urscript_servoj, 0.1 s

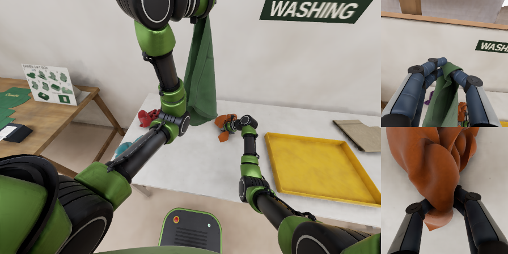R joints 2 24 77 41 -83 81, 695 -173 23, 37 0 -93, -1 -100 0, 0, tips 0 -7 146, 12 5 148, -12 4 146. L joints -17 65 127 24 -107 100, 615 56 721, 99 0 -14, 0 -100 0, 0, tips 0 6 146, 12 -4 147, -12 -3 147. Torso joints 571. Base. Head 8 52. Camera 110 10 790, 61 9 -79, 14 -99 0
servoj([0.0422, 0.4130, 1.3453, 0.7202, -1.4423, 1.4157]) # right
rq_move(255) # right
set_thumb([0.000, -0.007, 0.146]) # right
set_index([0.012, 0.005, 0.148]) # right
set_middle([-0.012, 0.004, 0.146]) # right
servoj([-0.2967, 1.1376, 2.2131, 0.4195, -1.8649, 1.7406]) # left
rq_move(255) # left
set_thumb([0.000, 0.006, 0.146]) # left
set_index([0.012, -0.004, 0.147]) # left
set_middle([-0.012, -0.003, 0.147]) # left
set_torso([0.571])
set_base([0.000, 0.000, 0.0000])
set_head([0.1396, 0.9073])

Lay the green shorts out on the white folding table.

servoj([0.0430, 0.4132, 1.3449, 0.7205, -1.4428, 1.4151]) # right
set_thumb([0.000, 0.012, 0.137]) # right
set_index([0.012, -0.011, 0.141]) # right
set_middle([-0.012, -0.007, 0.141]) # right
servoj([-0.2970, 1.1379, 2.2137, 0.4192, -1.8640, 1.7403]) # left
rq_move(254) # left
set_thumb([0.000, -0.026, 0.124]) # left
set_index([0.012, 0.022, 0.132]) # left
set_middle([-0.012, 0.023, 0.131]) # left
set_base([0.000, 0.000, -0.0001])
